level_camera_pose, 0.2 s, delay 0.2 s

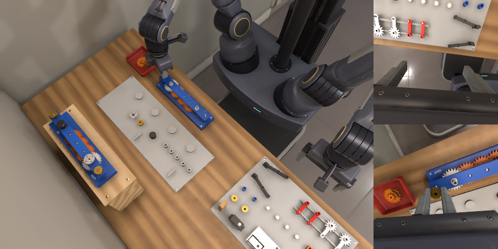R -127 906 609, 0 100 0, 45 0 -89, 20. L 323 821 215, 0 100 0, -70 0 71, 110. Base. Camera 990, -4 91 41, 100 4 0
R468726402500600500545500411020 L581705304500600500430500571110 B500500500

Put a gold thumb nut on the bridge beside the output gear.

R468727402500600500545500411016
